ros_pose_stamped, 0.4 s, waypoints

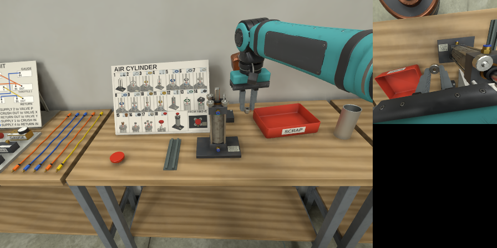R 564 41 176, 0 1 -100, 12 99 1, 22. Base. Camera -18 317 539, 83 -10 -56, -17 -98 -9
pose: {position: {x: 0.5636, y: 0.0411, z: 0.1764}, orientation: {x: -0.060, y: -0.998, z: -0.005, w: 0.001}}
gripper: {position: 0.0221}
base: {forward: 0.0000, left: 0.0000, turn_left: 0.000}

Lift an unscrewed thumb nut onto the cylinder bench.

pose: {position: {x: 0.5482, y: 0.0151, z: 0.0658}, orientation: {x: -0.117, y: -0.993, z: -0.002, w: 0.001}}
gripper: {position: 0.0001}
base: {forward: 0.0001, left: 0.0000, turn_left: 0.000}
